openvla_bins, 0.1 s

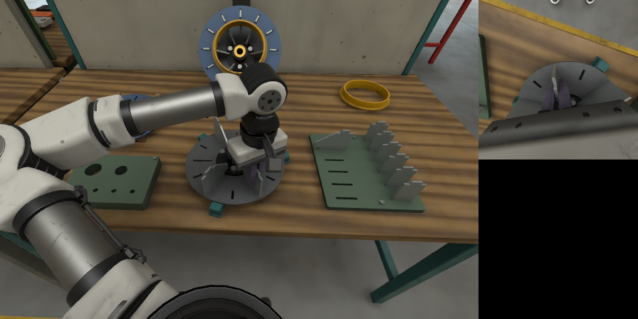R 35 40 540, 0 68 73, -88 34 -32, 5. Base. Camera 498, 0 -68 -73

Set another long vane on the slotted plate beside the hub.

128 129 129 128 128 128 0 128 128 128
